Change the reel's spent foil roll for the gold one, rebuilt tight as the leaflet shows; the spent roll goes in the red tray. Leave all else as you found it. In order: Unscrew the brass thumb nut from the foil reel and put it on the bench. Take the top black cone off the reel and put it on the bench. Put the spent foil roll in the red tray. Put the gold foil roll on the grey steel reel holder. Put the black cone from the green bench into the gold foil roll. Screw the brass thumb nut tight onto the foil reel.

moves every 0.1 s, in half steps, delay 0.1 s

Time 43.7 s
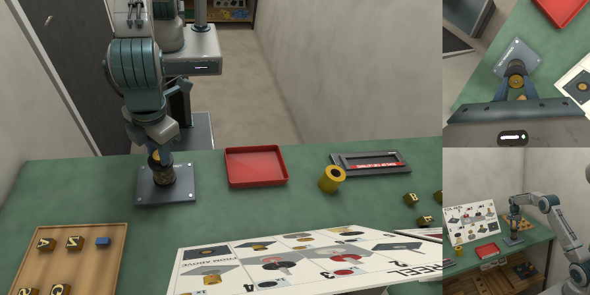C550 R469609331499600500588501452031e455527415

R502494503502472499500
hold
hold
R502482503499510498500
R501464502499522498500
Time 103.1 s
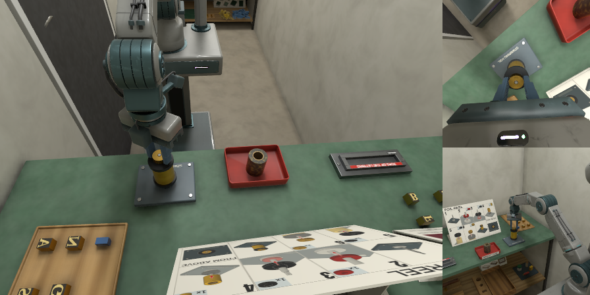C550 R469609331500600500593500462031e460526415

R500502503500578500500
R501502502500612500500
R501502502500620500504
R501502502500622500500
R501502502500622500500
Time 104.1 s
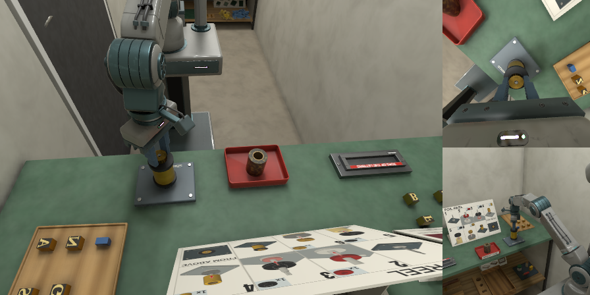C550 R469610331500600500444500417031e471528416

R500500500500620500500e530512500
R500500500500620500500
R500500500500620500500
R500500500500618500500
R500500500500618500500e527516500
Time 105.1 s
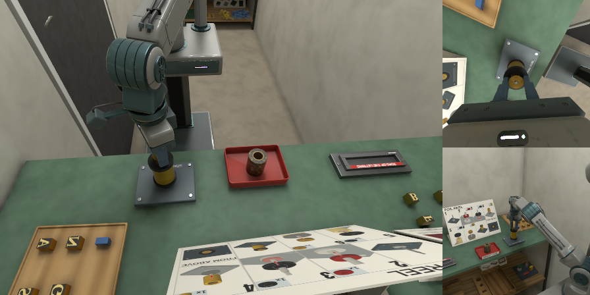C550 R470610331500600500456500590031e483535417

R500500500500620500500
R500500500500620500500
R500500500500618500500
R501500502500618500500
R500500503501614502500e522522499
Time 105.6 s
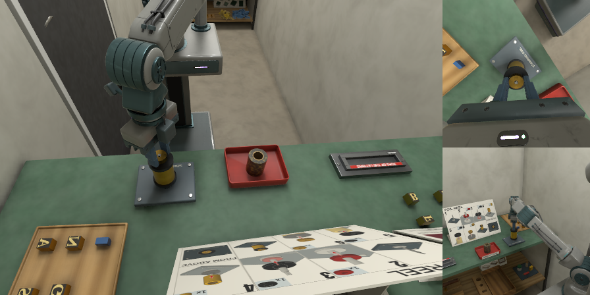C550 R470610331500600500564500577031e489540416

R500500503501590502500
R500500503500558500500
R500500503500528500500
hold
hold
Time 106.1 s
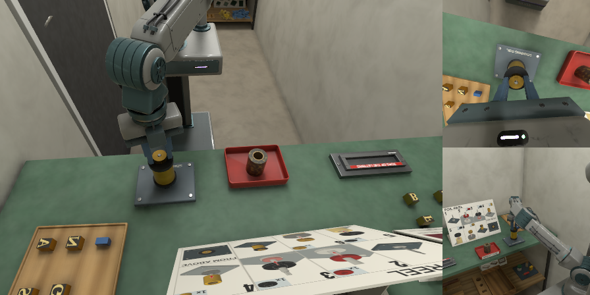C550 R470610331500600500592500539031e492542416

hold
R500500503501498502515
R500500503500490500509
R500500500500452500500
R499498498500410500500
R499500498500386500500e484486499
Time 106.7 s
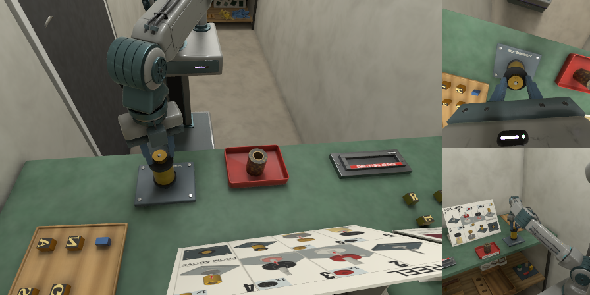C550 R470610331500600500586500550040e491542416

R500500500500382500500
R500500500500382500500
R500498500500380500500
R498498501500380500500
R500500500500382500500e483486500
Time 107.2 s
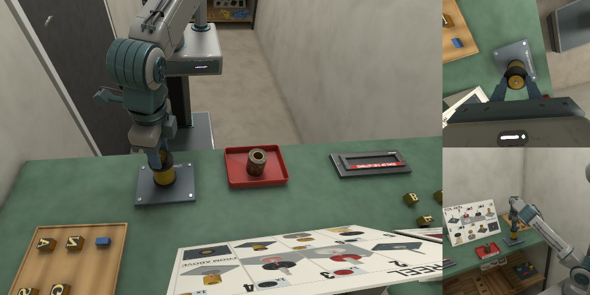C550 R470610331500600500502500600040e486537417

R500500500500382500500
R500500500500382500500
R498500501500380500500
R498498501500380500500
R500500500500382500500e480490500
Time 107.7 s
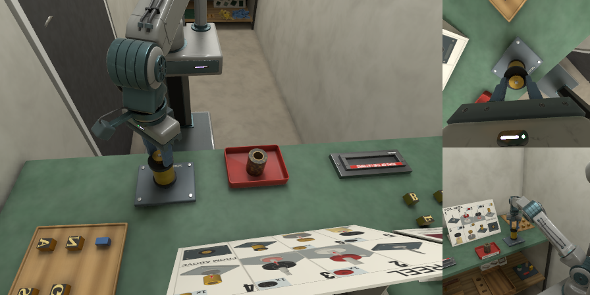C550 R470610331500600500415500552040e481533417

R500498500500382500500
R500500500500382500500
R500500500500382500500
R500500500500382500500
R500500500500380500500
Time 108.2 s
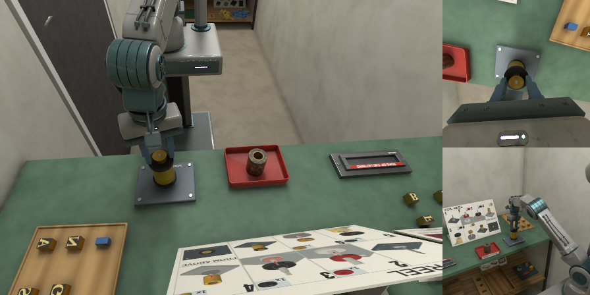C550 R470610331500600500417500444040e473529416

R500500500500380500500e479494498
R500500500500382500500
R503498500500382500500
R500498500500382500500
R498498501500382500500
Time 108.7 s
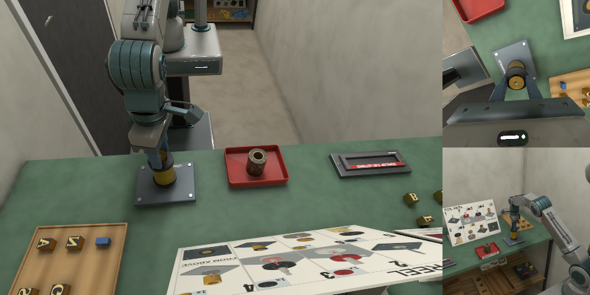C550 R470610331500600500497500400040e468528416

R500500500500382500500
R498500501500380500500e476496498
R497500500500386500484
R500500500500412500500
R500500500500452500500
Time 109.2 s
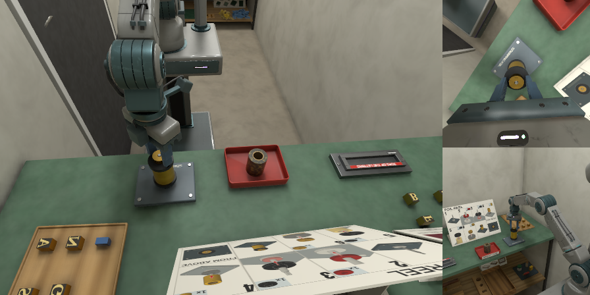C550 R469610331499600500589501454030e460527415

R500500500499518498500
R500500500499580498500
R500500500500612500500
R500500500500620500500e532504503
R500500500500618500500
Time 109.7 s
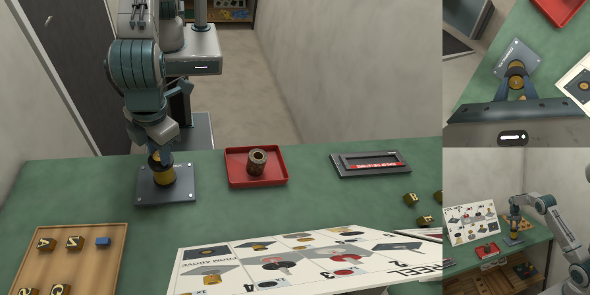C550 R469610331500600500561500421030e464527416

R500500500500618500500
R500500500500618500500
R500500500500620500500
R500500500500620500500
R500500500500620500500e533512501
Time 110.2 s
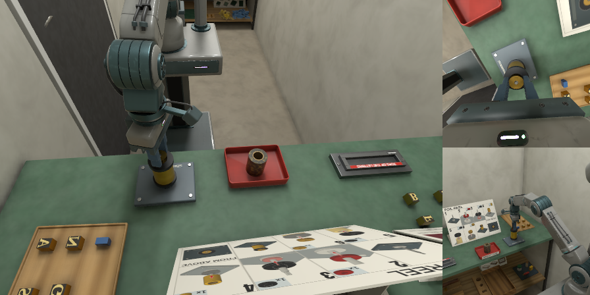C550 R470610331500600500472500404030e469528416

R500500500500618500500
R500500500500618500500
R500500500500618500500
R500500500500620500500
R500500500500620500500
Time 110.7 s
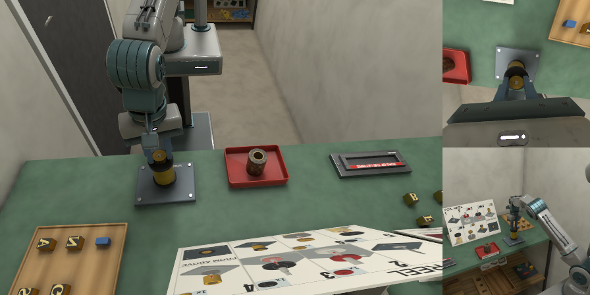C550 R470610331500600500403500476030e476530417

R500500500500618500500e530516500
R501500502500618500500
R501500502500618500500
R501500502500620500500
R501500502500620500500
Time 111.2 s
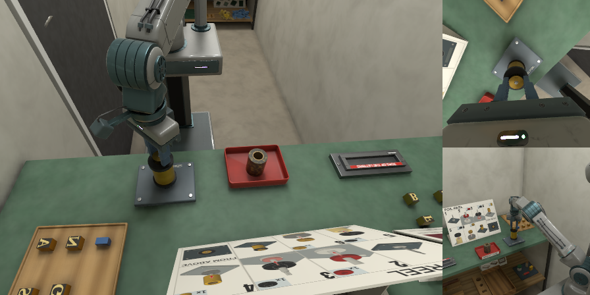C550 R470610331500600500438500579030e484535417

R501500502500618500500e525522497
R501500502500618500500
R500500500500620500500
R500500500500620500500
R500500500500618500500
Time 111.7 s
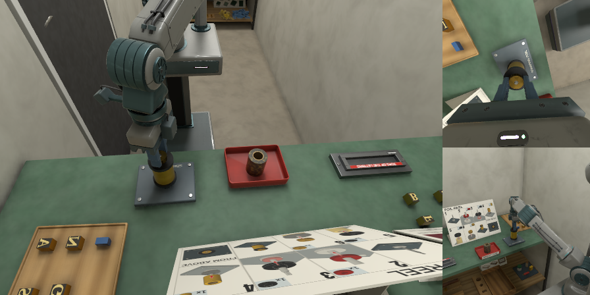C550 R470610331500600500528500596030e488539417

R500500500500614500500e519522496
R500500500500588500500
R500500500500558500500
R502500499500528500500
hold
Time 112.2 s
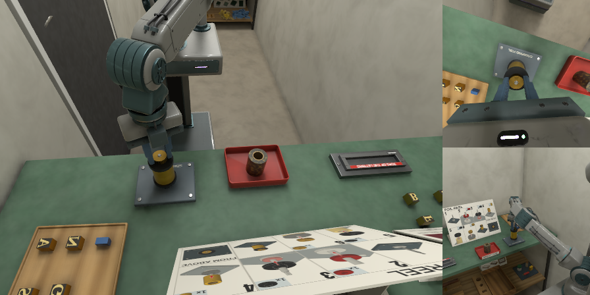C550 R469610331500600500590500544030e492543416

R502500499500502500500
hold
hold
R500500500500498500514
R500500500500490500510
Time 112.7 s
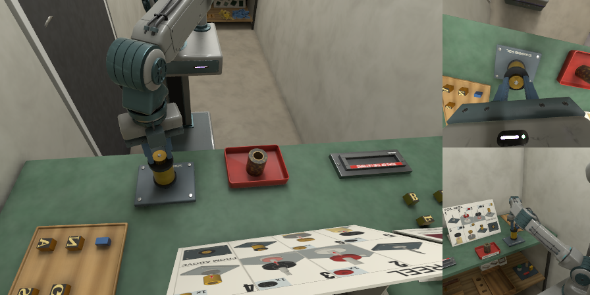C550 R469610331500600500592500539030e492543416

R500500500500452500500
R500500500500410500500
R500500500500386500500e487484502
R498500501500380500500
R498500501500380500500
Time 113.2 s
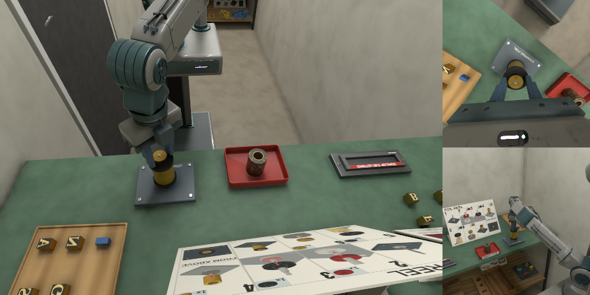C550 R470610331500600500560500580040e490540416

R497498500500382500500
R498500501500382500500e480484500
R500500500500382500500
R500500500502380499500
R499498498500380500500
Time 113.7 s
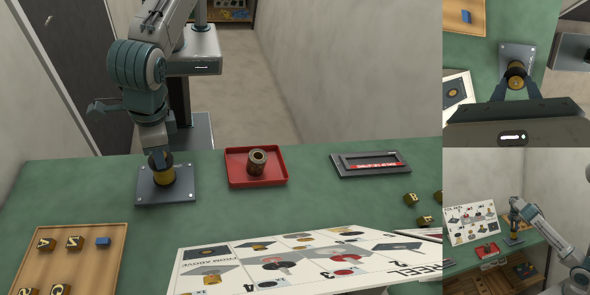C550 R470610331500600500461500592040e485536417

R499500498500382500500e480486500
R501498502500382500500
R501500502500382500500
R498500501500382500500
R500500500500380500500
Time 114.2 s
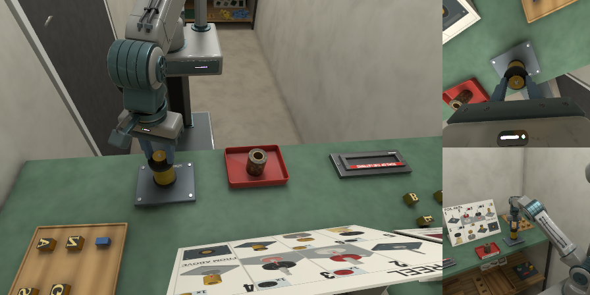C550 R470610331500600500401500513040e478532417

R500498500500380500500e479492498
R500498500500382500500
R501500502500382500500
R500500500500382500500
R497500500500382500500
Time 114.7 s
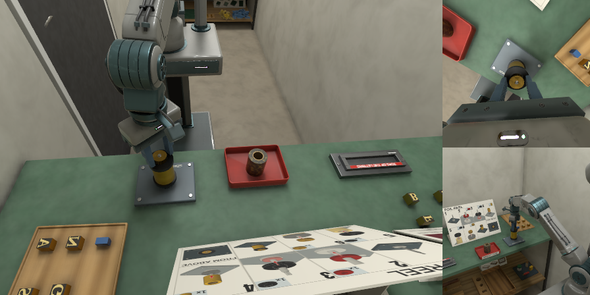C550 R470610332500600500439500421040e472529416

R499498498500382500500
R500500500500380500500e478494497
R500500500500380500500
R501500502500382500500
R500500500500382500500
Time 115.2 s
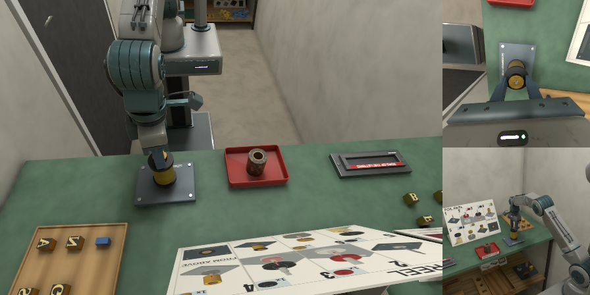C550 R469610331500600500548500412040e464527416

R500500500500386500484
R500500500500412500500
R500498500500452500500
R500500500500520500500
R500500500500580500500e524502502
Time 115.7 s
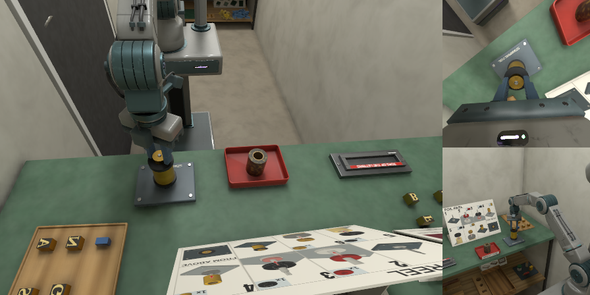C550 R469610331499600500594501465031e459527415

R500500500500612500504
R500500500500618500500
R500500500500618500500
R500500500500618500500
R500500500500620500500e532508503
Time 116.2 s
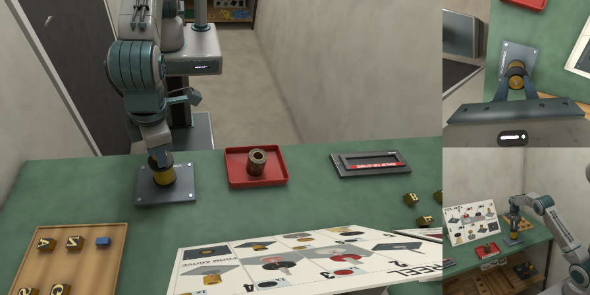C550 R469610331500600501533500406031e465527416

R500500500500620500500
R500500500501618502500
R500498500501618502500
R500498500501618502500
R498498501500620500500
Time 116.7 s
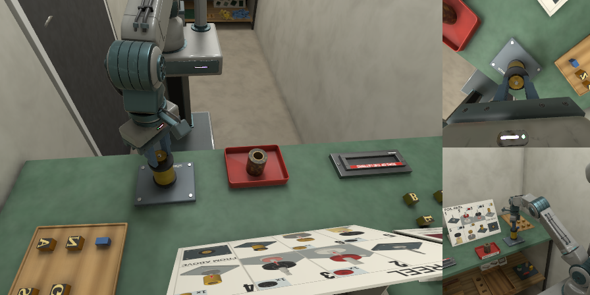C550 R470610331500600500428500431031e473530416

R498498501500620500500e531512502
R498498501500620500500
R498498501500618500500
R498500501501618502500
R498500501501618502500
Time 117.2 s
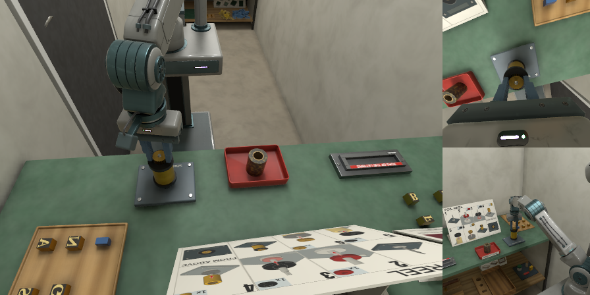C550 R470610331501600500404501528031e480533416

R500500500501620502500
R500500500498620501500e527518500
R500500500498618501500
R500500500500618500500
R500500500500618500500
